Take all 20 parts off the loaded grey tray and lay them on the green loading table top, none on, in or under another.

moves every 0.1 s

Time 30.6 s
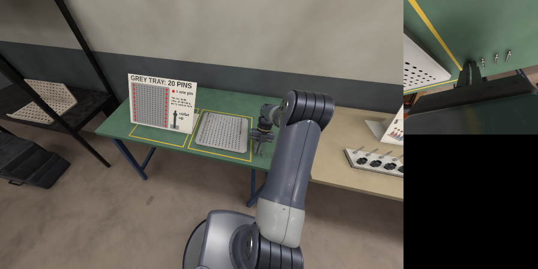C549 R576663355490590458597500476007e563556317

hold
R500500499501500500509
hold
hold
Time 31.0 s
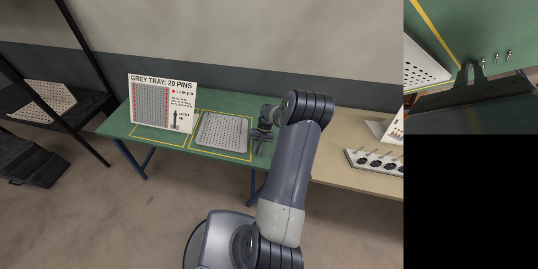C549 R575663356490591459597500476016e563556317

hold
R501496499502500499500
R501490500507500498500
R497483505512500497500
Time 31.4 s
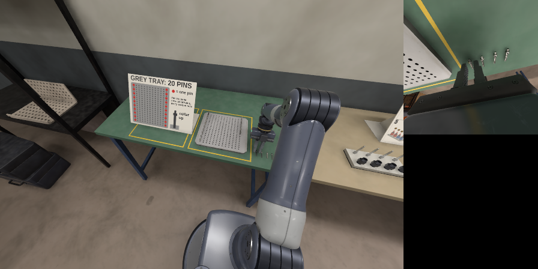C549 R576660356491593465597500476016e563553314

R492477513516500496500
R486476521517500496500
R482479528517500496500
R479485533518500496500
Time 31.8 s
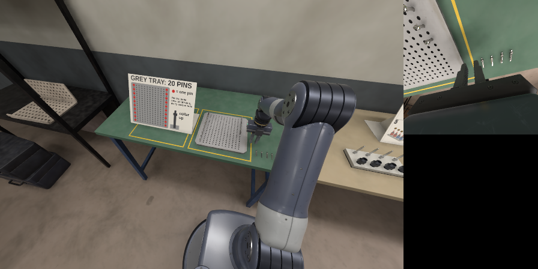C549 R569651367498599490597500476016e557544306

R478490536518500496500
R479494535518500496500
R482498532518500496500
R486502526518500496500
